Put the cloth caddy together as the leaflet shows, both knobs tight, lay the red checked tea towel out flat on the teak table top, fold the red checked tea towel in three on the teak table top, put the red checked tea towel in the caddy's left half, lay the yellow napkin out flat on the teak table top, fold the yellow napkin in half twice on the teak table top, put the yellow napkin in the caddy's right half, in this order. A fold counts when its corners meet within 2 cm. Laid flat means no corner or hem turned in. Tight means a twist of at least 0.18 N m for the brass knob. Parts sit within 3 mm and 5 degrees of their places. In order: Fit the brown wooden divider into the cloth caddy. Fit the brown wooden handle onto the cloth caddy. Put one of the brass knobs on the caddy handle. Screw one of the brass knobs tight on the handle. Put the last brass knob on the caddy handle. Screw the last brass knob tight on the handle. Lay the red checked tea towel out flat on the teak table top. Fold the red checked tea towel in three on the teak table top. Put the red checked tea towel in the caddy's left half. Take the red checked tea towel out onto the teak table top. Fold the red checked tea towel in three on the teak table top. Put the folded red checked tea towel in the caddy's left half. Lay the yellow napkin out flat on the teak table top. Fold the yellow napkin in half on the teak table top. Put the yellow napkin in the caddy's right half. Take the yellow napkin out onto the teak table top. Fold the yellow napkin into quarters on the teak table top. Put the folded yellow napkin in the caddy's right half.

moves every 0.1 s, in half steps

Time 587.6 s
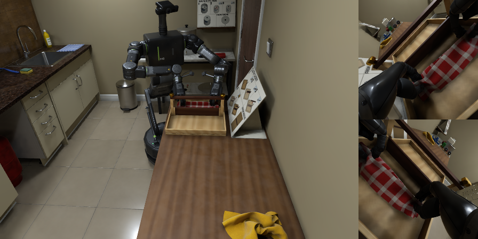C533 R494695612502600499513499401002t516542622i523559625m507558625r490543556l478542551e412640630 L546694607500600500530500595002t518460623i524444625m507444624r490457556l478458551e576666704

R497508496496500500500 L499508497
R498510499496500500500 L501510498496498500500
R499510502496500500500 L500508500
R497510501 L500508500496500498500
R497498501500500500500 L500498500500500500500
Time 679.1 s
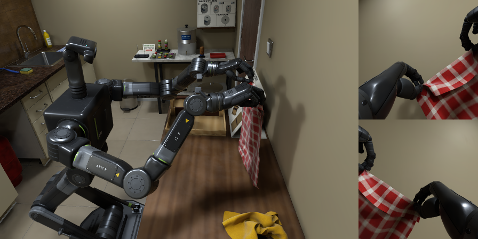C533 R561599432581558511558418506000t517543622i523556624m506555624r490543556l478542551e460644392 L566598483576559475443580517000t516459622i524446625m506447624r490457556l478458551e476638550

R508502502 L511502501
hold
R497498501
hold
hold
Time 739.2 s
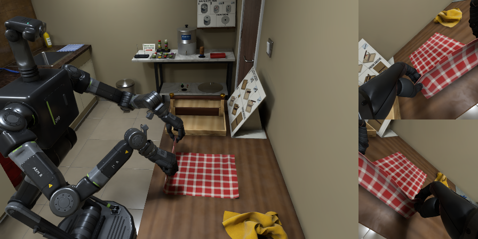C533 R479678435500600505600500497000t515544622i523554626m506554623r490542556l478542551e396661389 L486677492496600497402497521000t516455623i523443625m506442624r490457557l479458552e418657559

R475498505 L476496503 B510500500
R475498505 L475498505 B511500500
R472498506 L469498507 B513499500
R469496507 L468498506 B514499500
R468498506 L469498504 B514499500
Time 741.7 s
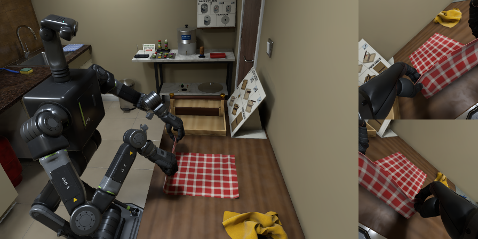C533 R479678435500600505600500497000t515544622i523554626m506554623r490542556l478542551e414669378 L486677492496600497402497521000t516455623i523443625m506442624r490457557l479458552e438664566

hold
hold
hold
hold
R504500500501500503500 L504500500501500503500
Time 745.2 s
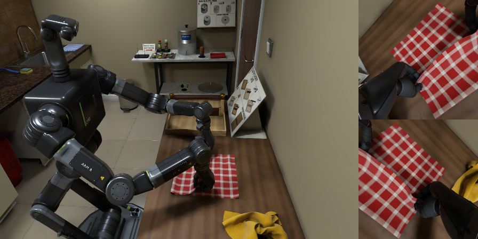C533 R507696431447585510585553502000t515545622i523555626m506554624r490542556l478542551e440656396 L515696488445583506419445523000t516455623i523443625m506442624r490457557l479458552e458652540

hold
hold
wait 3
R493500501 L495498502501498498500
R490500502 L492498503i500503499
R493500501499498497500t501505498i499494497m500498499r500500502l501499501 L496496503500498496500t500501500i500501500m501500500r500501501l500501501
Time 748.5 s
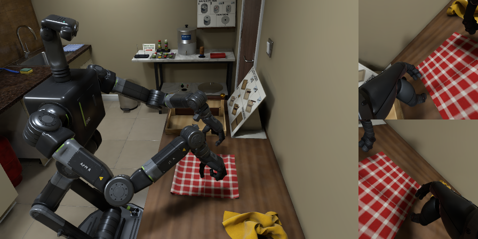C533 R522680430483599501598517498046t515516625i524577625m507577625r490540566l479539559e441654393 L529678487481598505404480520046t515484624i524423625m506423625r490460566l479461560e459649544

L497498501
hold
R497496501
B503500500
B513500500
B526499501
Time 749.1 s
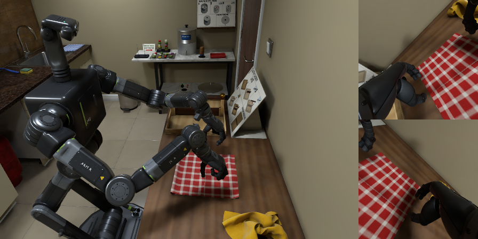C533 R524679430483599501599517498046t515516625i524577625m507577625r490540566l479539559e443654393 L532678487481598505404481520046t515484624i524423625m506423625r490460566l479461560e461649543

B537498501
B545498501
B548499501
B545499501
B539499501
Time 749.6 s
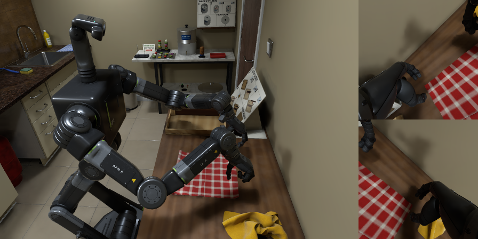C533 R550681427482598501598518498046t515516625i524577625m507577625r490540566l479539559e467654390 L558679484480598505404480520046t515484624i524423625m506423625r490460566l479461560e484649540

L490492502501500498500 B529499501
B516499500
hold
hold
hold
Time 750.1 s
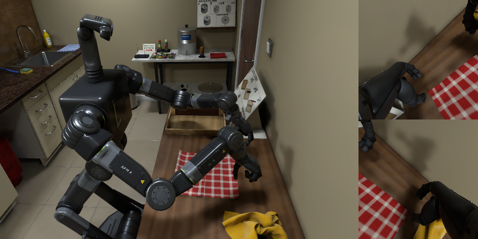C533 R554679426483599501599517498046t515516625i524577625m507577625r490540566l479539559e474654388 L562678483481598506404480520046t515484624i524423625m506423625r490460566l479461560e492650540

L502500501
hold
hold
hold
hold
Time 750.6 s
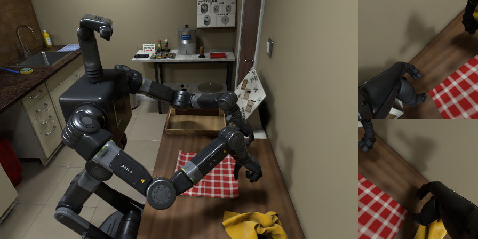C533 R555680426483598501598517498046t515516625i524577625m507577625r490540566l479539559e475654388 L563679483481598506404480520046t515484624i524423625m506423625r490460566l479461560e492649539

hold
hold
hold
R497498501501494498500 L497498501498506499500
R497498501501488498500 L496496500498512499500
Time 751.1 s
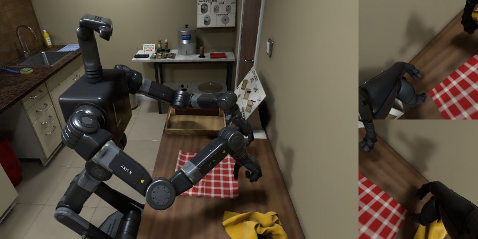C533 R555680426483599501599517501046t515516625i524577625m507577625r490540566l479539559e474654388 L563679483481598506404481522046t515484624i524423625m506423625r490460566l479461560e492649540

R496498500501480498500 L495496502499520497500
R496498500502474496500 L494498499497528496500
R496498500503468495500 L491500500495532497500
R495500502505464496500 L491500500495536497500
R494500503505462496500 L491500500496536495500
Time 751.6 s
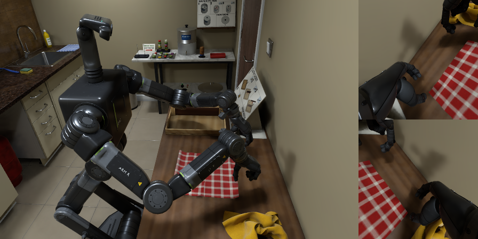C533 R555680426486599499596514526046t515516625i524577625m507577625r490540566l479539559e473654385 L562679483485599507413484546046t515484624i524423625m506423625r490460566l479461560e491650543

R492502503505462496500 L492502498496538495500
R492502503503462495500 L492502498495538497500
R492502503505462496500 L491502500495538497500
R491502504505462496500 L489504499496536495500
R491504504505464496500 L489506499496536495500
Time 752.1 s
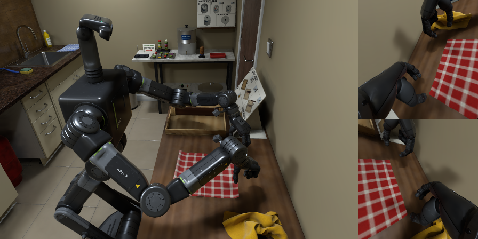C533 R553681428490600498582509556046t515516625i524577625m507577625r490540566l479539559e471654382 L560680482491599507432489572046t515484624i524423625m506423625r490460566l479461560e490650546

R491504504503464495500 L490506497495538497500
R491506504503462495500 L490506497495538497500
R491506504503462495500 L489506494495536497500
R491508504505464496500 L489508494496536495500
R491506504505462496500 L489508494496538495500
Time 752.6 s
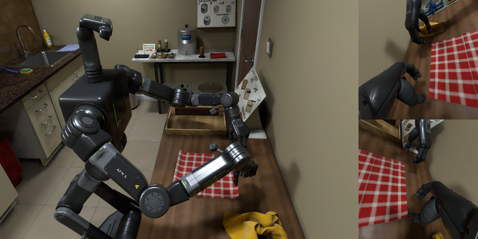C533 R552683429495600499561504580046t515516625i524577625m507577625r490540566l479539559e471654381 L558682481496600506458493591046t515484624i524423625m506423625r490460566l479461560e490651547

R491508504505462496500 L490510497495538497500
R491510504503462495500 L490510497495538497500
R488512505502464496500 L489514499496536495500
R488514505504464497500 L488518496497536496500
R489520503504464497500 L488524496496536498500
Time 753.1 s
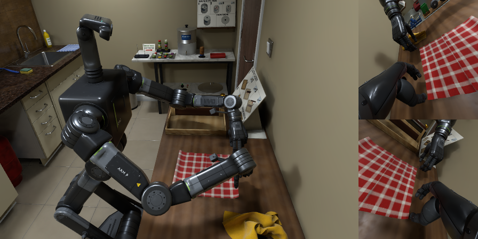C533 R549687430499600501532500595046t515516625i524577625m507577625r490540566l479539559e472653383 L556687479500600502489498599046t515484624i524423625m506423625r490460566l479461560e490650544

R491536504501466498500 L489536494498534499500
R492550507500470500500 L490548493500528500500
R492548507500478500500 L490546493500522500500
R493538505500484500500 L492536494500516500500
R495520502 L493520496500510500500
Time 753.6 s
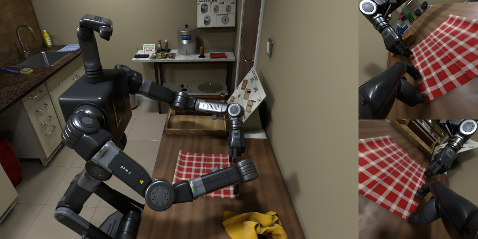C533 R548698432499600501511499599046t515516625i524577625m507577625r490540566l479539559e474653387 L554697477501600502510498600046t515484624i524423625m506423625r490460566l479461560e491651539

hold
hold
hold
R497498501 L499498502
R497500501 L499502502
R496504500 L497504501
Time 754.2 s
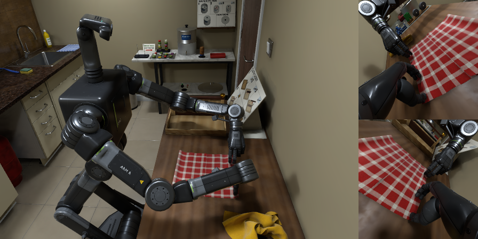C533 R548698432499600501511499599046t515516625i524577625m507577625r490540566l479539559e474654387 L554698477501600502511498599046t515484624i524423625m506423625r490460566l479461560e491651538

R496508500500498500500 L495508502
R493510501 L495508502
R495508502 L494508503
R495506502499500497500 L495506502501498498500
L496504503
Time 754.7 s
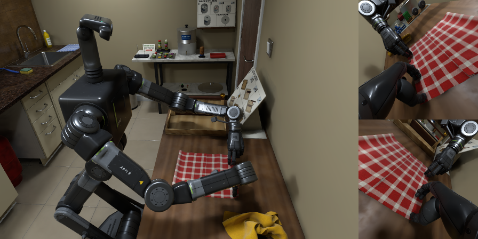C533 R547701432499600501511500599046t515516625i524577625m507577625r490540566l479539559e473655387 L553700478501600502510498599046t515484624i524423625m506423625r490460566l479461560e490652538

R496500500
hold
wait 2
R499500502 L498500499
R499502502 L496502498
R499506502 L496506500
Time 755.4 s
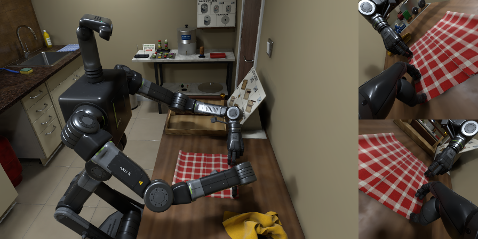C533 R547701432500600501511500599046t515516625i524577625m507577625r490540566l479539559e473655387 L553701478502600502510498600046t514484624i524423625m506423625r490460566l479461560e490653538

R498506499 L497508501
R498508499 Lt501499500
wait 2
Lm500499500
Rt500503500i500499500m500499500 Lt501498500i500501500m500501500
R496506503502500501500t500507499i500497500m500497499r500500499l500500499 L496508498t501492500i500503500m500503500r500499499l500500499
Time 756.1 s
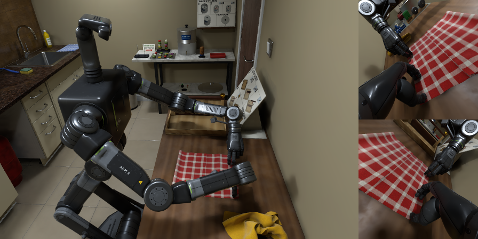C533 R547701432500600500511500599046t515516625i524577625m507577625r490540566l479539559e473655388 L553701478502600502510498599046t515484624i524423625m506423625r490460566l479461560e490653538

R498506504t500513498i499494499m500494499r500500497l500500497 L497508496499500502500t501486498i499506499m500506499r500500497l500500497
R499506506t501519497i499492499m499492498 L497506496t502482497i499509499m500508498l501500497
R499506506t501517497i499492499m499492499r500500497l501500497 L497506496t502484497i499509499m500508498r500500497
R496504507503500499500t501512498i500492499m500493499r500500497l501501498 L496506498499500502500t501489498i500508499m500507499r500500497l501499497
R497504505t501508498i500492499m500494499l501501498 L496506498t500493499i500508499m500506500
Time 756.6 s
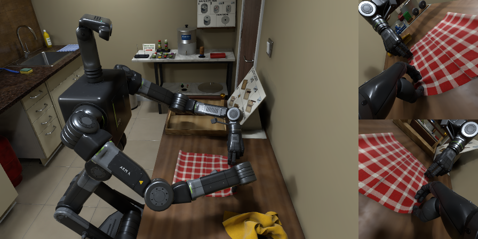C533 R547702433500600502511498599016t516536621i523568624m506566623r490540562l479540555e473655388 L553701476501600501510499599017t516464621i523431624m506434623r490460562l479460556e490653537

R498506504502500501500t500504499i500493499m500495499r500500497l500500498 L496506500500500500500i500507499r500500497
R498506504t500503499i500493499m500496499r500500497l500500498 L496506500500500500500t500496499i499507499m500505499r500499497l500500498
R496506503t500501500m500497500l500500498 L497506501500500500500t500498500i499506500m500504500l500500498
R496506503500500500500t500503500i499494499m500497500r500501497l500501498 L498508499500500500500t500497499i500506499r500499497l500500498
R496506503 L498508499500500500500t500498500i500506499m500503500l500499498
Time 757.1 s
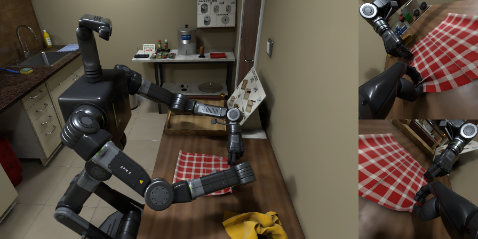C533 R547702435500600503511497599007t516540621i523563624m506561623r491541558l479540552e473655389 L552701475501600499510501599006t516460620i523437624m506439623r490459558l479460552e490653536

R496508503t500505499i499495499m500497500l500501499 L497508501t500496499i500506499m500504499r500499498
R498508504500500500500t500505499i500495500m500497500r499501499l500501499 L497506501t500497500l500499499
R498508504t500506498i500494499m500497499 L497508501500500500500t500496499i499505499m500503499r499499499
R498508504m500496499r499501499 L498508499t500496499i499506499m500503499r499498499
R497508505500500500500t501507498i499495499r500502499 L498508499t500495499m500503499
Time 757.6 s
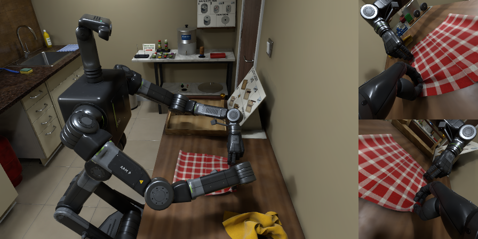C533 R547702436500600504511496599004t516541621i523559624m506559623r490542556l478542551e473656390 L552701473501600498510502599000t516457621i523442624m506442623r490457556l478458551e490653536

R497508505502500501500 L498508499
R497506505t501507498i499495499m500496499 L498508499500500500500t500494498i500504499m499504499
R497508505 L498508499i500505499
R499508506t501508498 L497508496m500504499
R499506506500500500500i499495499m500496499 L497506496500500500500t501493498i499504499m500504499
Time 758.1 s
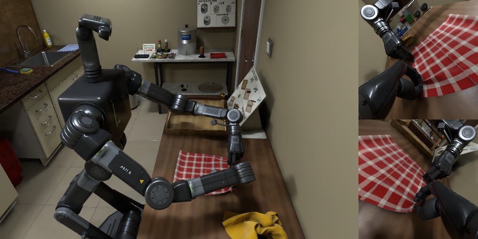C533 R548702437500600505511495599002t516541621i523558624m506558624r490543556l478542551e474656390 L552701473501600497510503599000t516458621i523445624m506444623r490457556l478458551e490653535

R497506505 L497506496
Rt501508497m500495498 L496508498i499504499m500504499
Rt501509497i499494499 Lt501492497
Rm499495498 Lm500504499
Lt501491497
Rt501510497m499495498
Rm500495498 Lm500504498
Ri500494498
Rm500494498 Li499505499
Ri499493498
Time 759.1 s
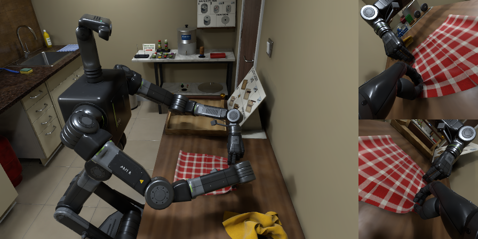C533 R548702437500600505511495599000t514541622i524557625m506557624r490543556l478542551e474656390 L552701472501600497510503599000t516458622i523445624m506444623r490457556l478458551e490654535

Rt502510497
Rt502511496 Lm499505498
Rm500494497 L498508504
R496504500500500500500 L496502503
R493496501499500497500 L496496503499500497500i500505498
R490488502499500493500 L494488503499500493500t501490496
R487478502499500488500 L488476505499500488500
R483468502499502484500i499493497 L482466504498498483500
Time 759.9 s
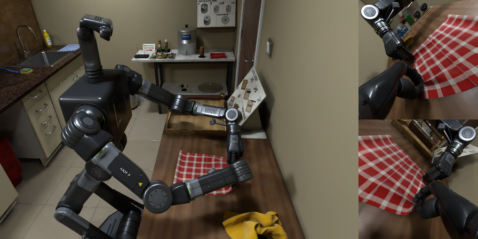C533 R547700438505600505511494599000t514542622i523556625m506556624r490543556l478542551e471658388 L551699472505600496510503599000t516458622i524445624m506445624r490457556l478458551e489655538

R478464504499502481500 L478464504497498480500
R476466503498502478500 L478466502498498478500
R474468502498500478500i499494498 L478468502498500478500
R474470502498500478500 L477470501497500480500
R471470503499500479500 L474470502497500480500
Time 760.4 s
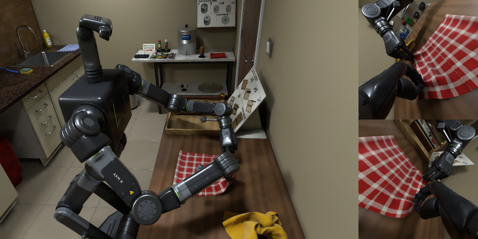C533 R542691438523597503511494599000t514542622i524556625m506556624r490543556l478542551e463662380 L547691473523597494510503599000t516458622i524445624m506445624r490457556l478458551e483659548

R469470504499502481500 L470472502497498480500
R469472504499502481500 L468472506497498480500
R468474506497502480500 L468474506497498480500
R468476506498500478500 L466476505497500480500
R465478507499500479500 L465478502497500480500
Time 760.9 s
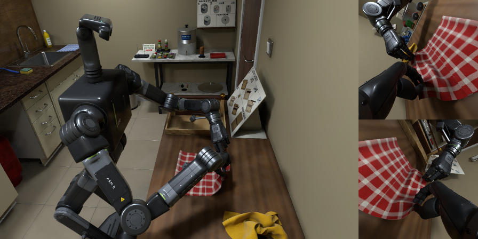C533 R535685439539592501511494599000t514542622i524556625m506556624r490543556l478542551e454665374 L540684474539592492509504599000t516458622i524445624m506445624r490457556l478458551e476662557

R464482504499500481500 L466480505499500481500
R466484505499502481500 L466482505499498481500
R466486505497502480500 L466484505497498480500
R463486506497502480500 L463486506497498480500
R461488505497500480500 L463488506499500481500
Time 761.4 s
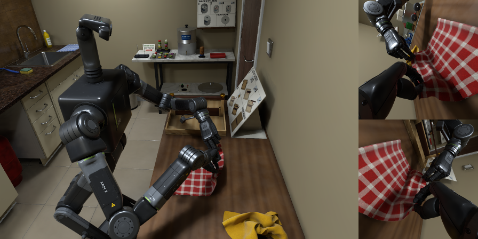C533 R527680440554584499511494599000t514541622i524556625m506556624r490543556l478542551e445668370 L532679475554584491509505599000t516458622i524445624m506445624r490457556l478458551e468665564

R461488505499500481500 L461488505499500481500
R462490503499500481500 L460490504497500480500
R462492503498502483500 L462494503499498481500
R466494505498502486500 L465496502499498484500
R473496504499500488500 L472496501498500487500
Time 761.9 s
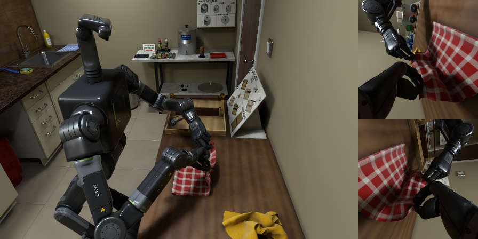C533 R519678441566575497511494599000t514541622i524556625m506556624r490543556l478542551e435670367 L523677476567574491509505600000t516458622i524445624m506445624r490457556l478458551e459667569

R481496501498500490500 L480498503498500490500
L490498502
hold
R500500500
L500500500
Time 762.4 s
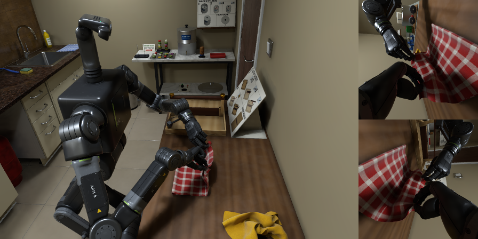C533 R516677441570572497511494599000t514541622i524556625m506556624r490543556l478542551e432671366 L521677476570571490509505599000t516458622i524445624m506445624r490457556l478458551e456668570

hold
hold
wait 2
R503500499 L503500499 B499500500
R507500499 L507500499 B498500500
R509498500 L509498500 B496500500
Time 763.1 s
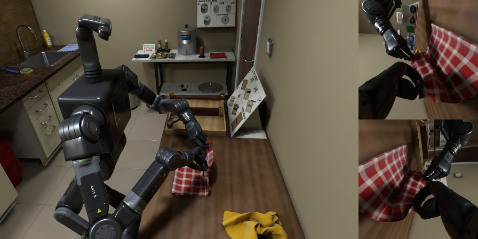C533 R516678441569572497511494599000t514541622i524556625m506556624r490543556l478542551e432671366 L521677476570571490509505599000t516458622i524445624m506445624r490457556l478458551e456668570

R512498499 L512498499 B494500500
R514498498 L514498498 B492500500
R517498498 L517498498 B491500500
R522498498 L522498498 B489500500
R524498497 L524498497 B488500500
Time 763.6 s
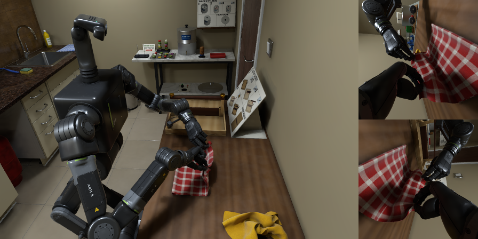C533 R516678441570572497511494599000t514541622i524556625m506556624r490543556l478542551e430670367 L521677476570571490509505599000t516458622i524445624m506445624r490457556l478458551e454667569

R526498498 L526498498 B487500500
R529498497 L529498497 B486500500
R531498496 L531498496 B485500500
R531498496 L531498496 B485500499
R533498497501500498500 L533498497 B484500499
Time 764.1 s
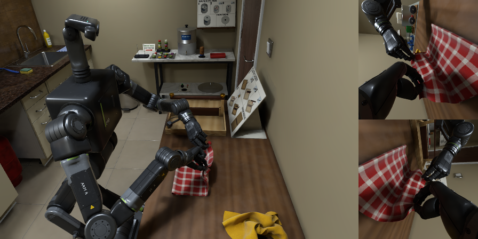C533 R516678441569572497511494599000t514541622i524556625m506556624r490543556l478542551e428669369 L520677476570571490509505599000t516458622i524445624m506445624r490457556l478458551e451666567

R533498497 L535498498 B484500500
R533498497 L533498497 B484500500
R534498495e520498513 L533498497 B484500500
R533498497 L531498496 B484500500
R531498496 L531498496 B485500500
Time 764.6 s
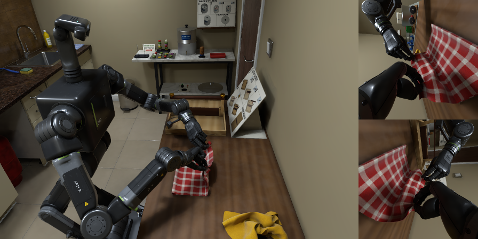C533 R516678441570572497511494599000t514541622i524556625m506556624r490543556l478542551e424668373 L520677476570571490509505599000t516458622i524445624m506445624r490457556l478458551e447664565

R529498497 L530498495 B486500500
R529498497 L529498497 B486500500
R527498496 L528498499 B487500500
R524498497 L523498499 B488500500
R522498498 L522498498 B490500500
